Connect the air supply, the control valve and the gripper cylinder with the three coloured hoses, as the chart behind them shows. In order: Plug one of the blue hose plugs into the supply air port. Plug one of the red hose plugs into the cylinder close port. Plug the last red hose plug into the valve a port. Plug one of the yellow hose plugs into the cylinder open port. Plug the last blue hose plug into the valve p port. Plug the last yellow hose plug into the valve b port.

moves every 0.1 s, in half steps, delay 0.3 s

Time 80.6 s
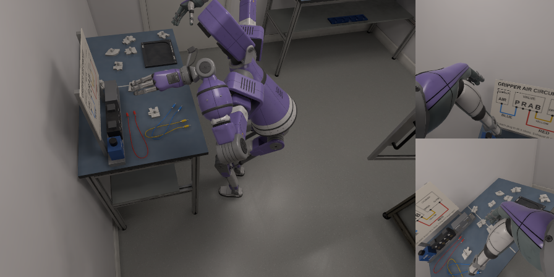C554 R478693557470561426424532557096t515488623i521606624m504606625r487607622e562688625 L452678436427561529561541567096t515512623i521394624m504394625r487393622e529704383

hold
B500501502
B500502508
B501504517
B501507526
B501510534
B501512541
B501514549
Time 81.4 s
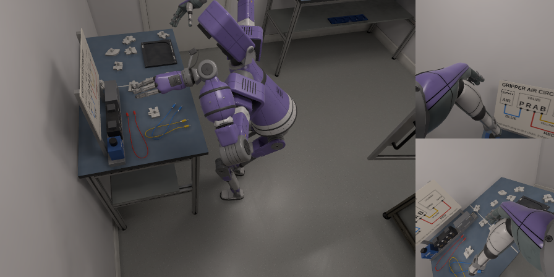C554 R475693553473561425422532554096t515488623i521606624m504606625r487607622e559688623 L454678431426561526559541570096t515512623i521394624m504394625r487393622e532704382

B501515555
B501517562
B502519568
B502520573
B501521575
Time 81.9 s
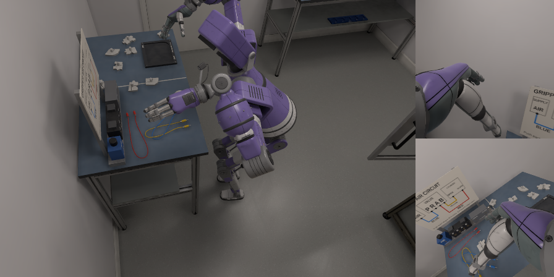C554 R467693529487561422414532540096t515488623i521606624m504606625r487607622e538688614 L467678404422561513546541579096t515512623i521394624m504394625r487393622e551704371

B501522578
B501523581
B502523583
B502523583
B501523581
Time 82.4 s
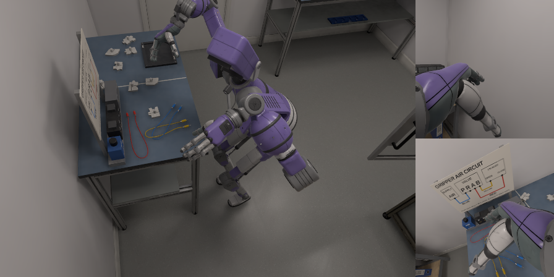C554 R462693488509561421406532514096t515488623i521606624m504606625r487607622e507688590 L497678369422561491522541588096t515512623i521394624m504394625r487393622e586705360

B501522579
B501521577
B501521575
B502520570
B502518565
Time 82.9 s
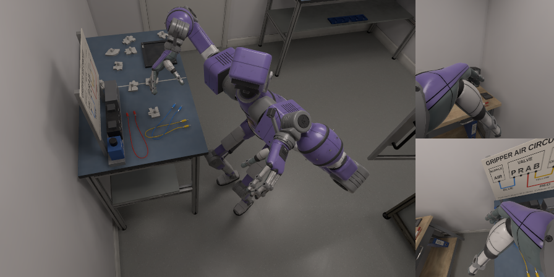C554 R470693443533561428407532485096t515488623i521606624m504606625r487607622e481688554 L540678341428561467494541591096t515512623i521394624m504394625r487393622e627705360

B501517561
B501516556
B501513549
B501511542
B501509534
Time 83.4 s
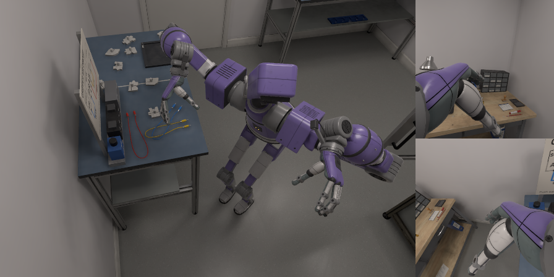C554 R486693410550561438413532462096t515488623i521606624m504606625r487607622e469688520 L580678329439561450471541586096t515512623i521394624m504394625r487393622e661705369

B501507524
B501505516
B500502508
hold
hold
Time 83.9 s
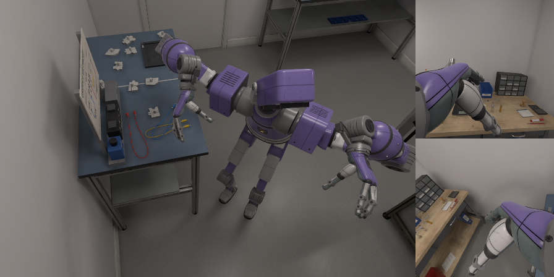C554 R498693395557561445419532451096t515488623i521606624m504606625r487607622e467688499 L602678327446561443460541582096t515512623i521394624m504394625r487393622e678704379

hold
hold
hold
hold
hold
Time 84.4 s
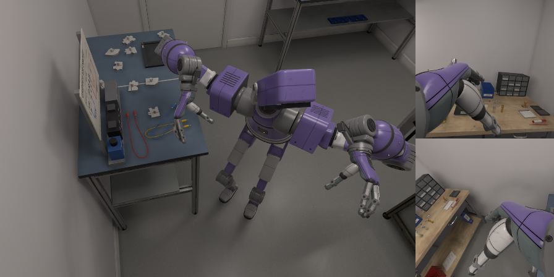C554 R498693395558561446420532450096t515488623i521606624m504606625r487607622e466688498 L603678327446561442459541582096t515512623i521394624m504394625r487393622e680704380

Rm500497500
Ri498500500m500480498r500487501
Ri496500500m501453483r500460494
Ri495500500m502444459r502439468
Rm502459454r503448451
Ri498500500m502483466r503474452
hold
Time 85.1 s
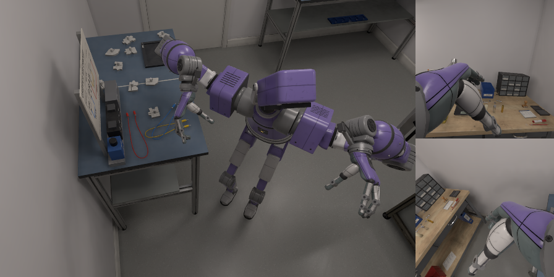C554 R499693395558561446420532450080t515488623i518606624m505560609r487566615e467688498 L603678327446561442459541582096t515512623i521394624m504394625r487393622e680704380

hold
R500498500t500501500i499499500r500500497
R500494500t500506501i499493501
Rt500512501i500489501
Rt500514500i500486499
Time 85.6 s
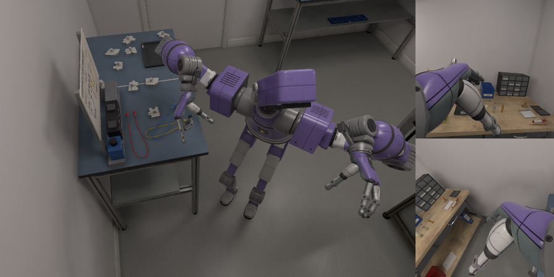C554 R499693395558561446420532450072t515488623i516605624m507544575r490540567e467688498 L603678327446561442459541582096t515512623i521394624m504394625r487393622e680704380

Rt500513496i500487492
Rt500512489i500486485
Rt500512484i501488485
Rt500509486i501490490
R499500498t501511492i502490496
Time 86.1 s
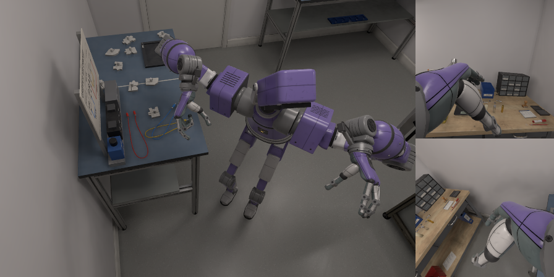C554 R499693395558561446420532450044t515505622i515586621m507543575r490540566e467688498 L603678327446561442459541582096t515512623i521394624m504394625r487393622e680704380

R493500493497500502500t501511497i501491499
R484500482493500507500t502510499i501495500
R475500471489502513500t501508499i500495500e504492499
R464498464484502516500t500499499i501496498m500500499r500500499e506490501
R456498460481500521500t499494500i500499500r499500500e506490501
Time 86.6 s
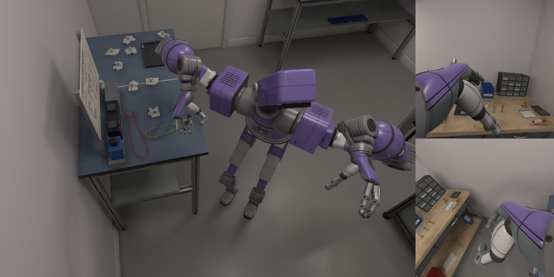C554 R497693394557561445419530450019t517522607i517569608m507543575r490540566e467688497 L603678327446561442459541582096t515512623i521394624m504394625r487393622e680704380

R449500456479498530500t500498500i500499500r499500500e506488498
R445504454478498535500t500503500r500500501e506488498
R440506454477494541500t500504500e507488500
R438510458478490548500t500505500r501500500e510486500
R440516467481486553500t500507498i501492497m500500499r500500498e511484502
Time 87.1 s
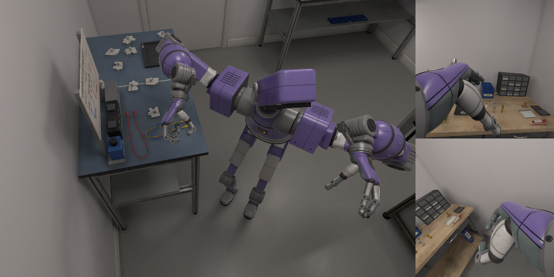C554 R486692382545562436416505446017t517523606i517566607m507543574r489540566e468685497 L603678327446561442459541581096t515512623i521394624m504394625r487393622e680704380

R444524476484480560500t501500500i500499500m499500500r500500499e512484503
R452534488489476564500t500502499i500497499e512484503
R460548502496470567500t500498501i499504502m500500501r500500501e513484505
R467568516503462569500e513484508
R477586536511456566500
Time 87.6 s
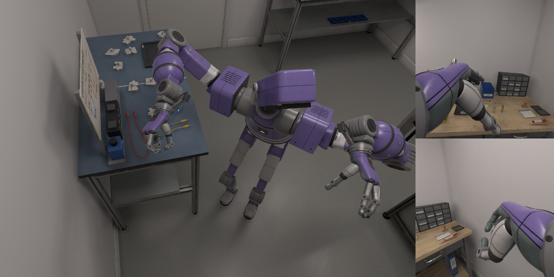C554 R468698373521568430438453437009t517529606i518562607m506543574r490540565e471680497 L603678327446561442459541582096t515512623i521394624m504394625r487393622e680704380

R485600555520452562500
R491610577525448556500e521482509
R497620603533442550500e523484511
R500626628539440541500e524480510
R503624653545440532500e526478509
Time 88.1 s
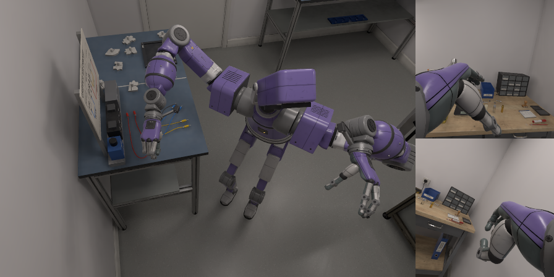C554 R461723385502582443504443418010t517529606i517565608m507543574r490540566e475676500 L603679327446561442459541582096t515512623i521394624m504394625r487393622e680704380

R509614671550442521500e524480510
R516596683550446511500e524480510
R519576688550450501500e523482508
R525556686548454495500e522484506
R527538675546460489500e519486506
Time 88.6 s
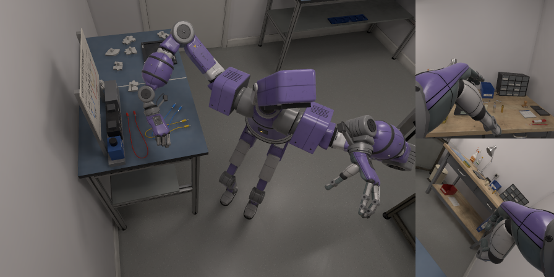C554 R463753423500597475557480420011t517529606i517565608m507543574r490540566e480674504 L603678327446561442459541582096t515512623i521394624m504394625r487393622e680704380

R530520666544466486500e518488504
R530508648539472482500e515490504
R528498625532478482500e512492503
R525492600527482483500e510494503
R519490575521486488500e507496503
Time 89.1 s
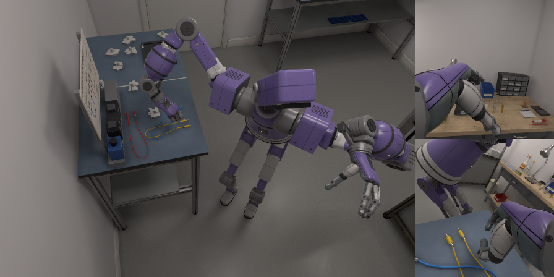C554 R470765473510598516583501443011t517529606i517565608m507543574r490540566e487671508 L603678327446561442459541582096t515512623i521394624m504394625r487393622e680704380

R514490551516492491500e506496501
R507494527509496496500
R501498509503498498500
hold
hold
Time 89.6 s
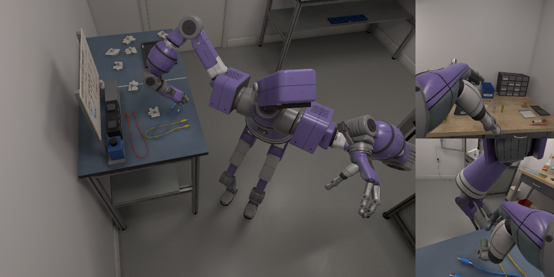C554 R477763496518592535589500455011t517529606i517565608m507543574r490540566e490669509 L603678327446561442459541581096t515512623i521394624m504394625r487393622e680704380

R500504497
R500524497
R499548498
R499562498
R499564498501500502500
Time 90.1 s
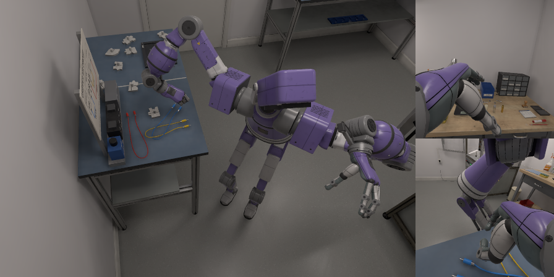C554 R477763496518591536589500455011t517529606i517565608m507543574r490540566e490669509 L603678327446561442459541582096t515512623i521394624m504394625r487393622e680704380

R500554500
R502538499
R500520500500500500500
hold
hold
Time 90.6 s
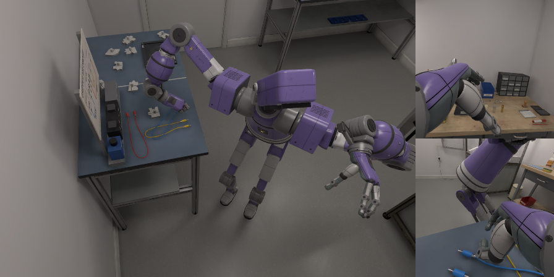C554 R477779496518591537589500455011t517529606i517565608m507543574r490540566e480678509 L603678327446561442459541582096t515512623i521394624m504394625r487393622e680704380

hold
R494510519
R488520538498498501500
R486530539
R489536530500498500500
R494534516
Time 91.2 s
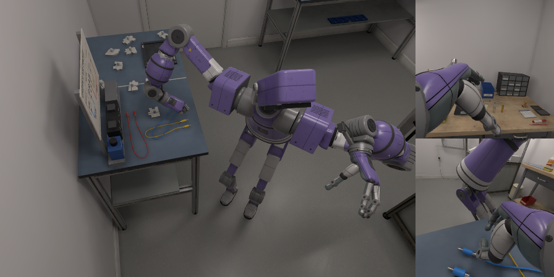C554 R476781497518591537589500455011t517529606i517565608m507543574r490540566e479679509 L603678327446561442459541582096t515512623i521394624m504394625r487393622e680704380

R500526503
R502516499
R503508498
R505506497
R509508496e502506506
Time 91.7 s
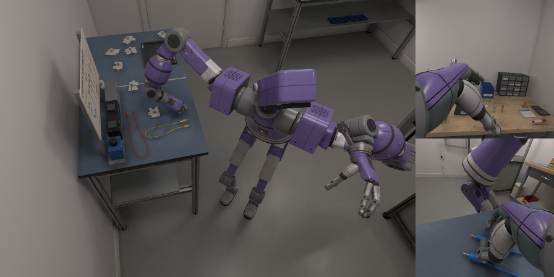C554 R474789504518591537590500456011t517529606i517565608m507543574r490540566e475685510 L603678327446561442459541582096t515512623i521394624m504394625r487393622e680704380

R508508497
R505508497
R502508499
R500506500
R497504502
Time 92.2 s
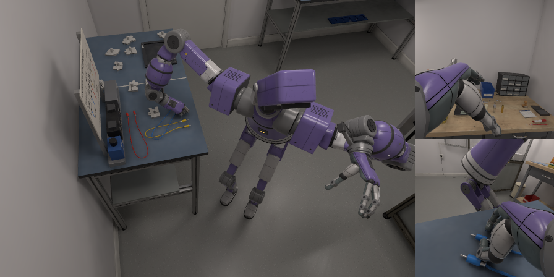C554 R475792503518591537590500456011t517529606i517565608m507543574r490540566e475687510 L603678327446561442459541582096t515512623i521394624m504394625r487393622e680704380

R492502503
hold
hold
hold
hold
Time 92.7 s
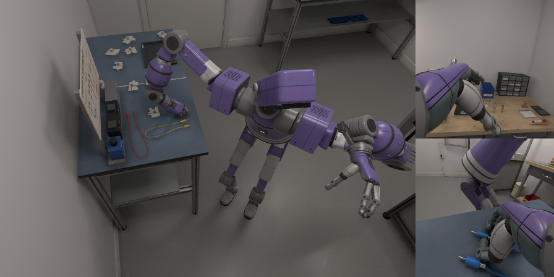C554 R475793503518591537590500456010t517529606i517565608m507543574r490540566e474688510 L603678327446561442459541581096t515512623i521394624m504394625r487393622e680704380

R500504500
hold
R500504500
hold
hold
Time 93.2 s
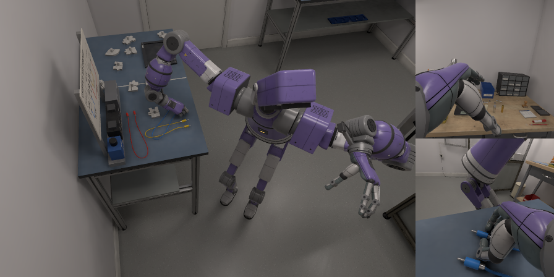C554 R475793503518591537590500456010t517529606i518565608m507543574r490540566e474688510 L603678327446561442459541582096t515512623i521394624m504394625r487393622e680704380

Rt500500501
R498504501t500505500i500495500
R497504502
hold
R498504501i501496500
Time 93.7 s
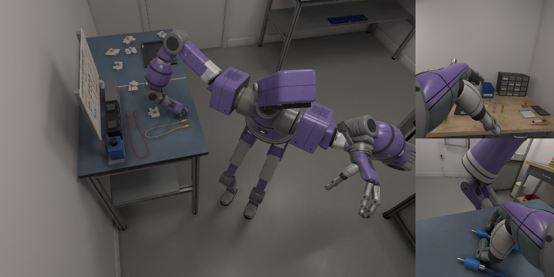C554 R475793503518591537590500456010t517529606i518565608m507543574r490540566e474688510 L603678327446561442459541582096t515512623i521394624m504394625r487393622e680704380

R498502501i501496501
Rt500502501i501496501
R500496500t500499500i499500500
R500486500t500503498i500496497m500500499r500500499
R501470502500494500500t501509495i501492494m500500497r500500497
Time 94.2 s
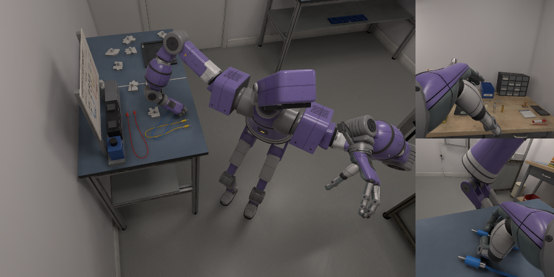C554 R474793503518591537590500456002t518534606i519558608m507543574r490540566e474688510 L603678327446561442459541582096t515512623i521394624m504394625r487393622e680704380

R501456502500488500500t500507497i501494497
R502440499500476500500i501495499m500500497r500500497
R503426498499462498500m500500497r500500497
R497418490499450498500t501506498i501494498m500500497e537448490
R488416477500444500500t501507497i501493496m500500497r500500497
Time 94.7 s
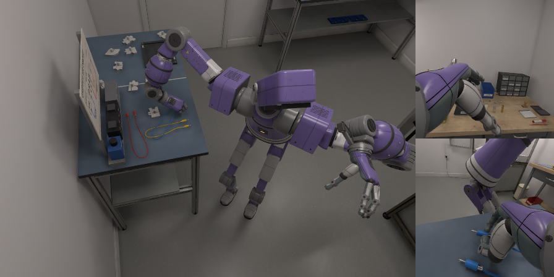C554 R474785504515591538593500463000t518535605i519557607m507543572r490540563e477683510 L603678327446561442459541581096t515512623i521394624m504394625r487393622e680704380

R476430456500442500500t501509496i501492495m500500497r500501497
R465454437499442498500t502510494i502491494m500500497
R455480424499442498500t502511494i502490494m500500497r500501497
R452498419499442498500t502512493i503488493m500500497r500501498
R452506419499442498500m500501498
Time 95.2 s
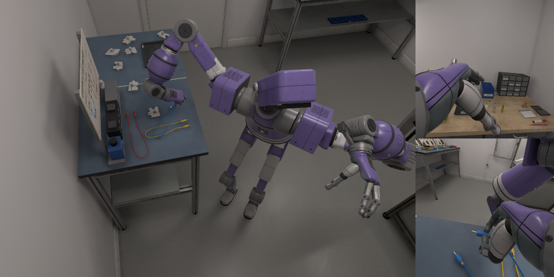C554 R470765496495592539599501511000t517535606i519556607m507544567r490541559e485671506 L603678327446561442459541581096t515512623i521394624m504394625r487393622e680704380

R453508421498442501500t502514493i503487493m500501498r500501499
R453508421498442501500r500501499
R453508421497442500500
R452508419497442500500
R450508420498442501500
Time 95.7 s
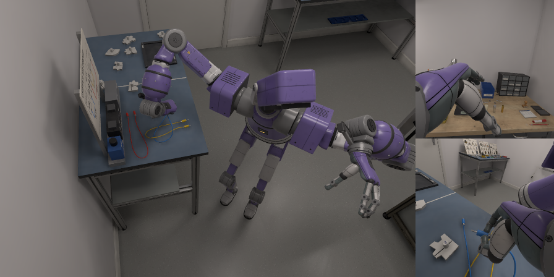C554 R456765474476592531579500561000t518535606i519556608m507545563r490542556e473677496 L603678327446561442459541581096t515512623i521394624m504394625r487393622e680704380

R450510420499442498500
R450510423499442498500
R445516424497440500500
R443522430497440500500
R441530439497442500500
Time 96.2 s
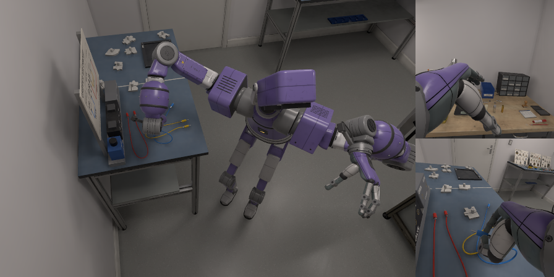C554 R443767452466593514536499593000t518536606i519556608m507545563r490543556e464683480 L603678327446561442459541581096t515512623i521394624m504394625r487393622e680704380

R443536455498448501500
R452536468498460501500
R464528477498474501500
R475518486498486501500
hold
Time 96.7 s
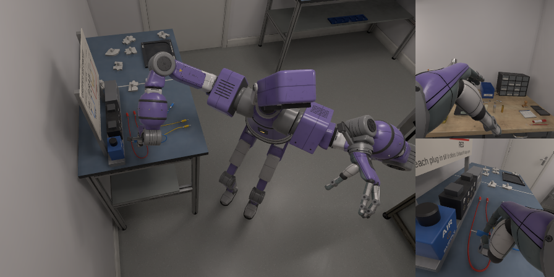C554 R428775436464593495486500599000t518536606i519556608m507545563r490543556e462685469 L603678327446561442459541582096t515512623i521394624m504394625r487393622e680704380

Rt501512494i502489493
Rt501507496i502492495
Rt500506497i500494496
hold
Rt501506497
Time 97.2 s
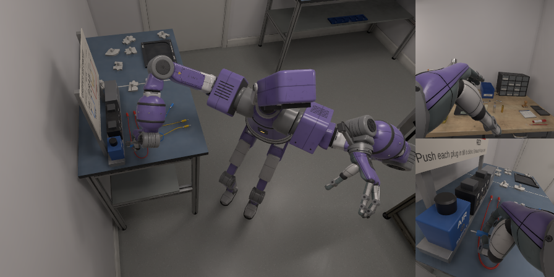C554 R424778433464593492478500597000t518535606i522556608m507545563r490543556e460687467 L603678327446561442459541582096t515512623i521394624m504394625r487393622e680704380

Ri501494497
hold
hold
hold
hold
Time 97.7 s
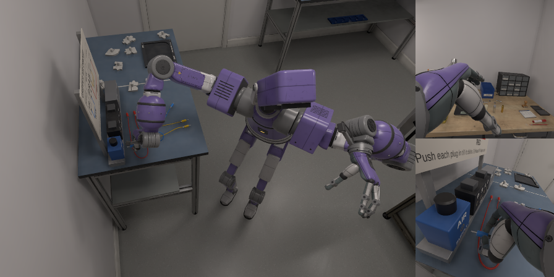C554 R424778433464593491478500597000t517535606i519556608m507545563r490543556e461687467 L603678327446561442459541582096t515512623i521394624m504394625r487393622e680704380

R490500497500504503500
R481500494497506507500
R481500494499504506500
R487500495
R490500497
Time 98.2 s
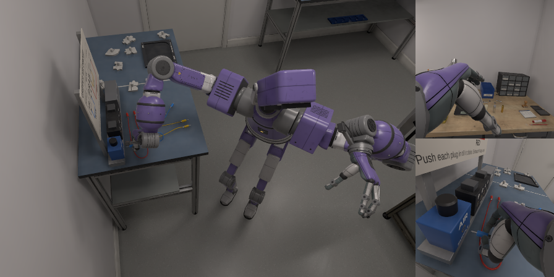C554 R422778432463592492480500598000t517535606i519556608m507545563r490543556e460687466 L603678327446561442459541581096t515512623i521394624m504394625r487393622e680704380

R492500499
R490500500
R492500499
hold
hold
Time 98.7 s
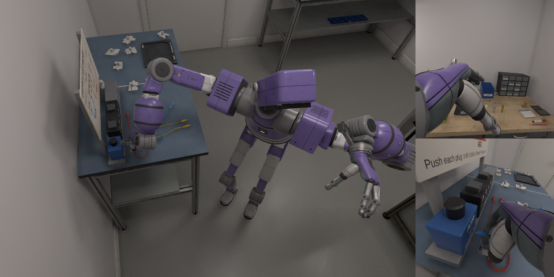C554 R419778431461592492481500598000t517535606i519556608m507545563r490543556e460688464 L603678327446561442459541582096t515512623i521394624m504394625r487393622e680704380

R497500500
hold
Rt502508496i501492496
R498500497500502500500t503513493i503488493m500500501r500500501
R495500493500504500500t504519489i504483489
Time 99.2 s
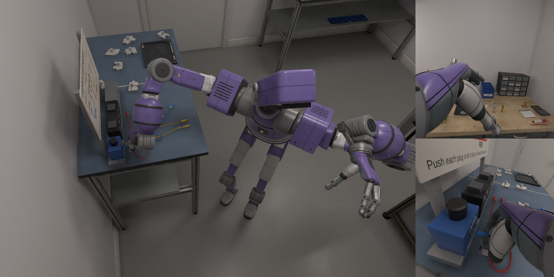C554 R418778431461592492481500598000t517535606i519556608m507545563r490543556e460688464 L603678327446561442459541582096t515512623i521394624m504394625r487393622e680704380

R490500493500508500500t504521487i505481487
R484500492500510500500t504523485i505479484
R480500492498512501500t504523484i505478483m500500499r500500499
R480500492498514501500
R477498492500512500500
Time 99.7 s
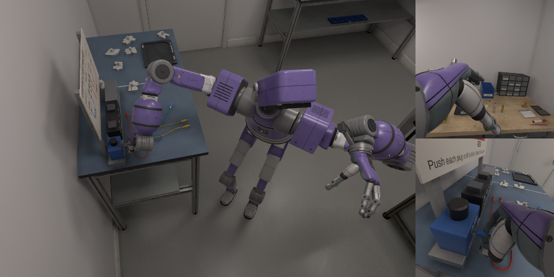C554 R417778430461592494485500599000t517536606i518556608m507545564r490543557e460689462 L603678327446561442459541581096t515512623i521394624m504394625r487393622e680704380

R475498493t505522485
R477496495500504503500
R479498495
R480498497
R482502498500498500500
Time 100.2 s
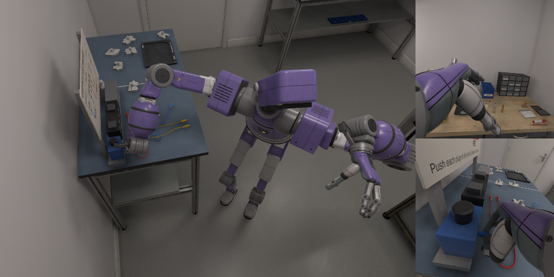C554 R415778430460592498494500600000t514537605i518557608m507545563r490543556e460691459 L603678327446561442459541581096t515512623i521394624m504394625r487393622e680704380

R480504497
R482504496500498500500
R482502496
R484500494
hold
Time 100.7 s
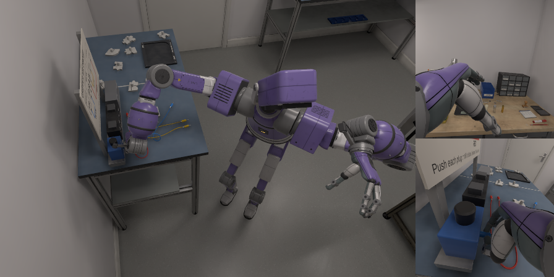C554 R414778430460592498494500600000t512538605i519557608m507545563r490543556e459691458 L604678327446561442459541581096t515512623i521394624m504394625r487393622e680704380

R484500494498500501500
hold
hold
R489500498500496500500
R494500499500494500500
R500500500500494500500
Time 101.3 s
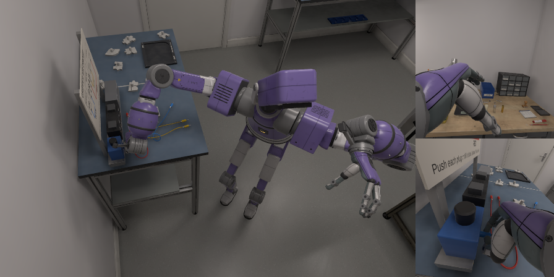C554 R414778430460592498494500600000t512538605i519557608m507545563r490543556e459691458 L603678327446561442459541581096t515512623i521394624m504394625r487393622e680704380

R503500500500492500500
R504500502
R507498503499496498500
Rt505519487i504481486m500501499
R506498501500498500500t505518488
